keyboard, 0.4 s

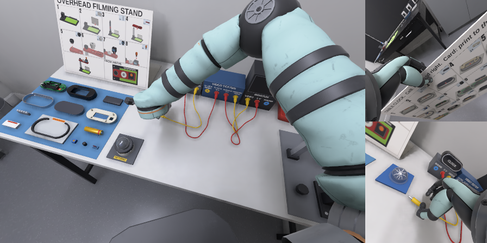R -56 488 380, -13 99 7, 48 0 88, 12, tips 14 22 90, 14 57 92, 5 36 62. L -562 551 -431, 1 100 0, 97 -1 24, 0, tips 14 -38 104, 21 -47 105, 4 -49 105. Base. Head -14 46. Camera 1318, 4 82 57, 100 -4 0

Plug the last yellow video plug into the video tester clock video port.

R> a4 f25 w2 e1 j1 L> index 1 -2 2 middle 0 1 0
